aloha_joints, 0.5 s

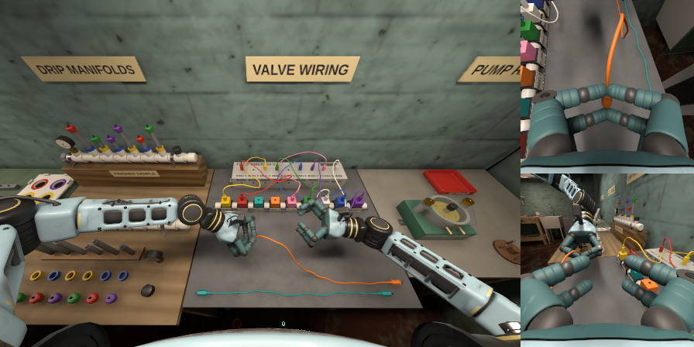R joints -8 57 -27 109 150 -47 -22, 376 -110 166, 22 98 -2, 98 -22 0, 39, tips 19 -28 112, 19 28 112, -19 27 112, -19 -28 112. L joints 72 52 -107 118 104 -31 36, 330 18 102, -12 -72 -68, -99 16 1, 0, tips 18 7 107, 19 -7 107, -19 -4 107, -19 4 107. Torso joints 751. Base. Head 0 49. Camera 131 -1 649, 66 0 -75, 0 -100 0
[1.257, 0.913, -1.869, 2.062, 1.819, -0.544, 0.626, 0.00, 0.018, 0.007, 0.107, 0.019, -0.007, 0.107, -0.019, -0.004, 0.107, -0.019, 0.004, 0.107, -0.132, 0.998, -0.470, 1.907, 2.618, -0.824, -0.386, 0.35, 0.019, -0.028, 0.112, 0.019, 0.028, 0.112, -0.019, 0.027, 0.112, -0.019, -0.028, 0.112, 0.751, 0.000, 0.000, 0.000, -0.001, 0.850]

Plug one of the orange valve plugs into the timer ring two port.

[1.045, 0.808, -1.583, 1.848, 2.271, -0.632, 0.161, 0.00, 0.018, -0.008, 0.092, 0.019, 0.014, 0.083, -0.019, 0.017, 0.081, -0.019, -0.018, 0.081, -0.127, 0.883, -0.475, 1.911, 2.490, -0.807, -0.318, 0.35, 0.019, -0.027, 0.112, 0.019, 0.027, 0.112, -0.019, 0.027, 0.112, -0.019, -0.028, 0.112, 0.751, 0.000, 0.000, 0.000, -0.002, 0.850]
